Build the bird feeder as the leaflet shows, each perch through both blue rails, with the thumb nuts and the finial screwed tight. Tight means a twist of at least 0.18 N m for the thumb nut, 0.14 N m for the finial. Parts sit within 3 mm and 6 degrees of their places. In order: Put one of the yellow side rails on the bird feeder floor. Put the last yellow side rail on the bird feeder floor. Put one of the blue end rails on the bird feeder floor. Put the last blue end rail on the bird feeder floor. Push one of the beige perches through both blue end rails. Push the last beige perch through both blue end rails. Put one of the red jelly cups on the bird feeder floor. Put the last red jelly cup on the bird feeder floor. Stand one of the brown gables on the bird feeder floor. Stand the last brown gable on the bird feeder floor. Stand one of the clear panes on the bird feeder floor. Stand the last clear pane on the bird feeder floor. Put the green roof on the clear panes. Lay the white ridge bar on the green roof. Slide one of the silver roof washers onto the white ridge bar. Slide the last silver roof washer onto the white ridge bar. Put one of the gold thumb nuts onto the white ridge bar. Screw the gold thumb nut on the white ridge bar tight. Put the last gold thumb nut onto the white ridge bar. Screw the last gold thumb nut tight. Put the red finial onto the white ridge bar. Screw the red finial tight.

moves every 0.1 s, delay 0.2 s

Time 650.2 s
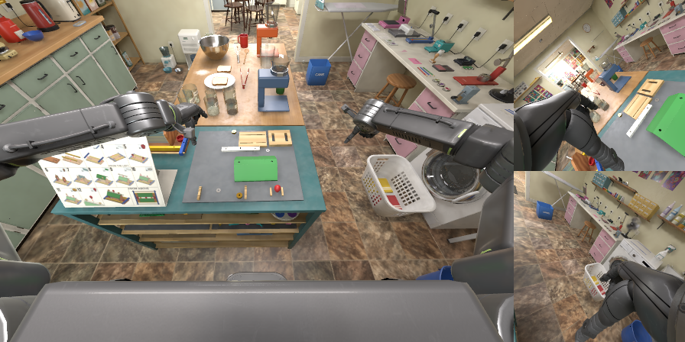C555 R597618373494598518585495553059t512490603i513585605m505537564r491534556l482533550e610553286 L456588349506597525476526407060t513511603i513412604m505463562r492466555l482468550e383548276 E500555

R493502498499502505500t500513501i499489500 L499506501496494495500t500489501i500512501
R489503498499503508500t500513500i500493499 L498510503494491492500t500487500i500509499
R486504498498504510500t500511500i500493499 L498513504492488489500t500488500i500508499
R483505497498505511500t500512500i500489500 L499515505491486488500t500488500i500510500
R482505497498505511500t500512500i500488500 L500515504491486488500t500487500i500512500
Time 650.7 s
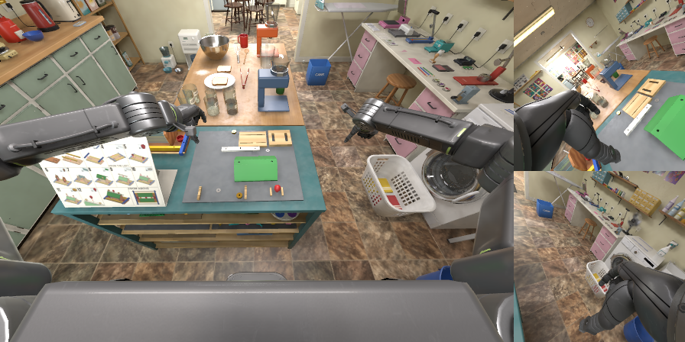C555 R594618373490598517586500551040t512503605i512573606m506536562r491534556l482533550e609554287 L456590350510597522483523404042t513499605i513425606m505463562r492466555l482468550e383549277 E500555

R482506497498505511500t500503500i500496500 L500515504491486488500t500496500i500506500
R483506497498504511500t501505499i501495499r500500499l500500499 L500516504490486488500t501489498i501511498m500500499r500500499l500500499
R483507498498504511500t500499500i500497500r500500499l500500499 L500516504490486488500t500501500i500503500m501500500r500500501
R483507498498504511500t500503500r501500500l500501500 L500515504491486488500t500497500m500500501r500500501
R483506498498505511500r500500501l500500501 L499515505491486489500t500495500i500505500m500500501r500500501
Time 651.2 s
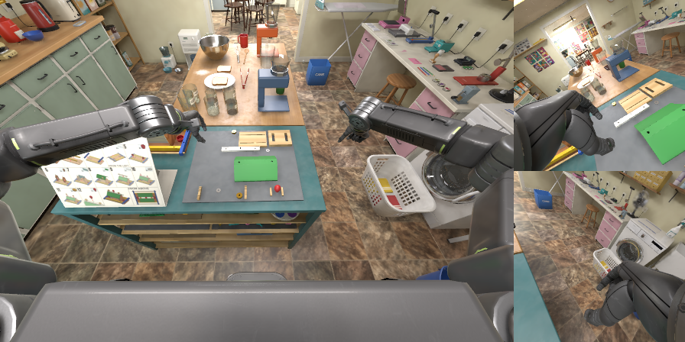C555 R586621372475596515588516544022t513515604i513563605m506536562r491534556l482533550e608556288 L456597352525596511507510401021t513485604i513438605m505463562r492466555l482468550e385552279 E500555

R483505497498505512500t500510498i501491498m500500499r500500499l500500499 L499515505491485489500t501480495i502519494m500500498r500500498l500499499
R483505498498505512500t500502500i500499500m500501500r499500500l500499500 L499515505490485488500t499499500i499499500m500500499r500500499l500500501
R483505499498505511500i500501500 L498514504491486488500m500500501r500500501l500500501
R482506499498505511500r500500501l500500501 L498514504491486488500m500500501r500500501e504505504
R482506499499504511500 L499515504491486488500t500505501
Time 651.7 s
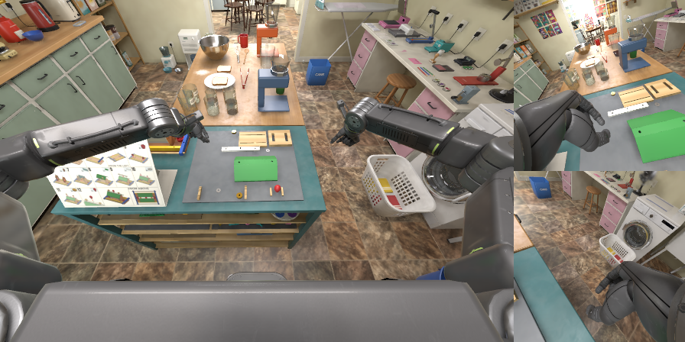C555 R578624372460590515587533537011t513522604i513555605m506536561r492534555l482533549e607558289 L457604355540591504529492405001t513471602i514452602m505463561r492466554l482467549e387556281 E500555

R482505498499504511500 L499516504491486488500i500499500
R484506497498505511500 L499516504491486488500
R484505498498505511500 L499516504491486488500
R484506498498505512500e495504504 L499515504490486488500
R483507498498504512500 L499515504490486489500
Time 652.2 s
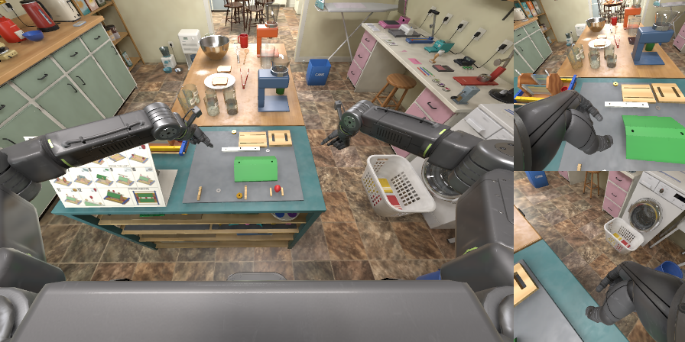C555 R570627372446583516583548530017t513519604i513559605m506537562r492534556l482533550e605561290 L457611357556583502545472415017t512481604i512440605m505463562r492466556l482467550e389559282 E500555

R483507497498504511500 L499515504490486489500
R483507497498505511500 L499515504491485488500
R483505497498505511500 L499515504491485488500
R483505496498505511500 L499516505491486488500
R483505496498504511500 L499517505491486488500
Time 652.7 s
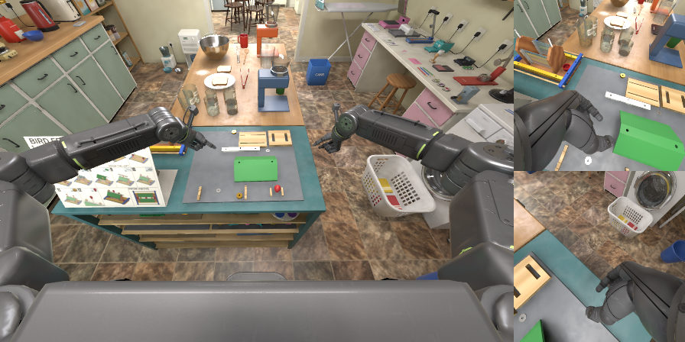C555 R562630371434573517575563522017t513519604i513559605m506537562r492534556l482533550e603563290 L457618359570572504555451433017t512481604i513441605m505463562r492466556l482467550e390564283 E500555

R483507496499504511500 L500517504491486488500
R484508497499505511500 L500517503491486488500
R483508497498505512500 L500516502491486489500
R483508497498505512500 L501516502491485488500e506508504
R483508497498504511500 L501515502490485488500
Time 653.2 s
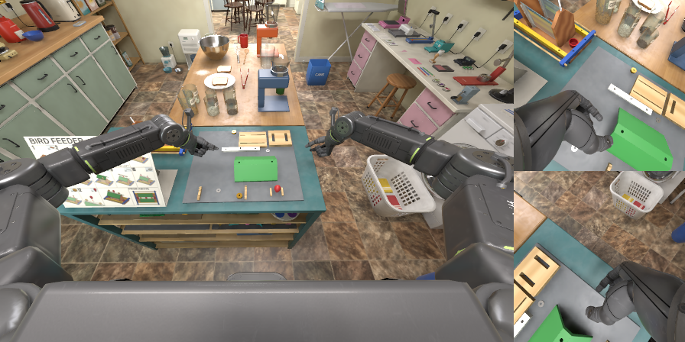C555 R554633370424561521564575515017t513519604i513559605m506537562r492534556l482533550e602567290 L457625362580558511556432453017t512481604i513441605m505463562r492466556l482467550e393568284 E500555

R484509497498505511500 L501515503490486488500
R484507497498505511500 L501515502490486488500
R484507497498505511500 L501515502491486488500
R483506497499504511500 L501516502491486489500
R482505498499505512500 L500516503491486489500
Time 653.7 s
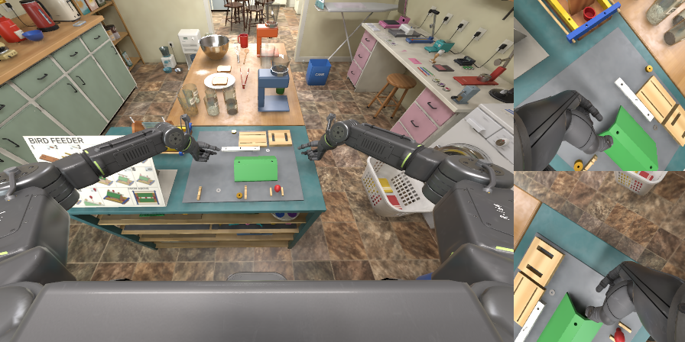C555 R547636370416548525551586508017t513519604i513559605m506537562r492534556l482533550e601572290 L458631364586545522550416477017t512481604i513441605m505463562r492466556l482467550e395572285 E500555

R482505498498505512500 L501516503491486488500
R483506498498504510500 L502515502492487489500
R486511498499502506500e490508504 L505515501
R489515498 L507516499
R491517498 L508516499
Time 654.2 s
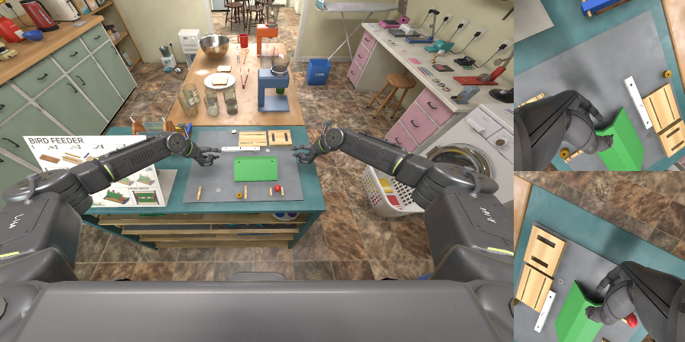C555 R539638369411534530536593502017t513519604i513559605m506537562r492534556l482533550e598577289 L458638366587533535536407499017t512481604i513441605m505463562r492466556l482467550e398578285 E500555

R492518498 L508517499
R493518498 L508517499
R493518498 L508516499
R493518499 L508516499
R492515499 L507515498
